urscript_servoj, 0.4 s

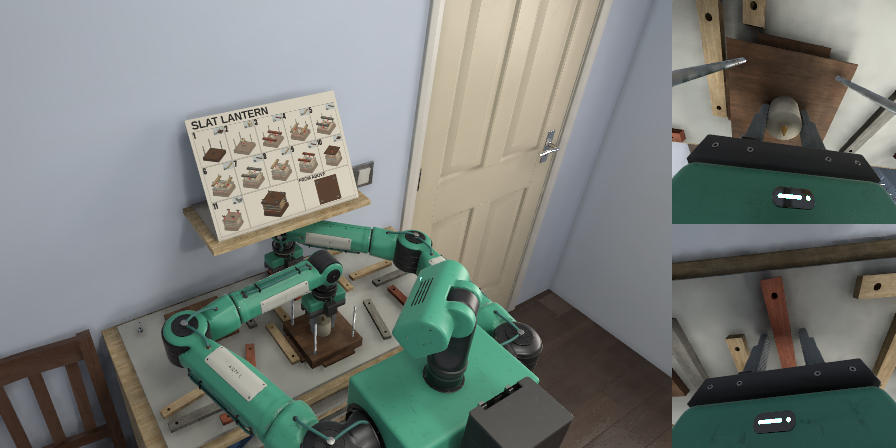R joints 92 7 -87 57 -90 93 -135, 727 -8 25, 0 0 -100, 9 -100 0, 44. L joints 96 21 -86 109 97 -94 89, 483 4 60, 0 0 -100, 0 -100 0, 43. Torso joints 532. Base. Camera -385 572 1139, 67 -46 -58, -54 -84 4
servoj([1.5971, 0.1228, -1.5232, 0.9935, -1.5769, 1.6229, -2.3618]) # right
rq_move(154) # right
servoj([1.6690, 0.3623, -1.5033, 1.9009, 1.6891, -1.6350, 1.5469]) # left
rq_move(156) # left
set_torso([0.532])
set_base([0.000, 0.000, 0.0000])

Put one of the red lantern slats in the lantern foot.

servoj([1.5959, 0.1216, -1.5240, 0.9923, -1.5775, 1.6222, -2.3616]) # right
rq_move(247) # right
servoj([1.6679, 0.3610, -1.5043, 1.8988, 1.6881, -1.6342, 1.5461]) # left
rq_move(121) # left
set_base([0.000, 0.000, -0.0003])
